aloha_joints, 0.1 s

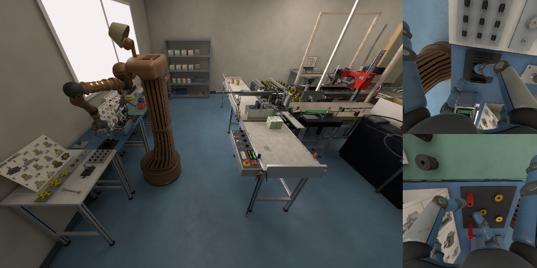R joints 68 86 -130 119 64 -57 -75, 484 -371 108, 1 0 -100, -69 72 0, 31, tips 0 -25 179, 146 0 157, 0 26 178, -144 0 160. L joints 73 104 -136 137 62 -50 -59, 385 387 196, 0 0 -100, 61 79 0, 37, tips 0 28 178, 146 0 158, 0 -28 179, -146 0 157. Torso joints 527. Base. Camera -602 1650 1101, -1 -82 -58, -100 1 0
[1.274, 1.809, -2.372, 2.394, 1.087, -0.864, -1.025, 0.19, 0.000, 0.028, 0.178, 0.146, 0.000, 0.158, 0.000, -0.028, 0.179, -0.146, 0.000, 0.157, 1.195, 1.507, -2.276, 2.070, 1.112, -0.998, -1.302, 0.16, 0.000, -0.025, 0.179, 0.146, 0.000, 0.157, 0.000, 0.026, 0.178, -0.144, 0.000, 0.160, 0.527, 0.000, 0.000, 0.000]

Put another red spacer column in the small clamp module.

[1.273, 1.810, -2.372, 2.394, 1.088, -0.864, -1.025, 0.19, 0.000, 0.028, 0.178, 0.145, 0.000, 0.158, 0.000, -0.028, 0.179, -0.146, 0.000, 0.157, 1.188, 1.495, -2.285, 2.049, 1.118, -0.994, -1.314, 0.16, 0.000, -0.026, 0.179, 0.145, 0.000, 0.157, 0.000, 0.025, 0.179, -0.146, 0.000, 0.157, 0.527, 0.000, 0.000, 0.000]
